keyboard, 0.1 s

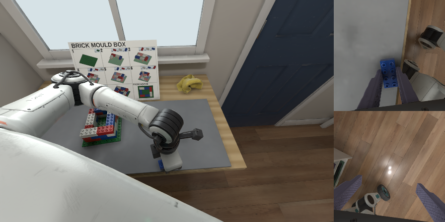R 539 411 -77, 0 100 0, 39 0 -92, 128. L -1 502 155, 0 100 0, 31 0 -95, 30. Base. Head 22 51. Camera 531, 0 78 63, 100 0 0

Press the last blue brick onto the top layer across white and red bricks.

L> a2 r16 w1 q1 x30
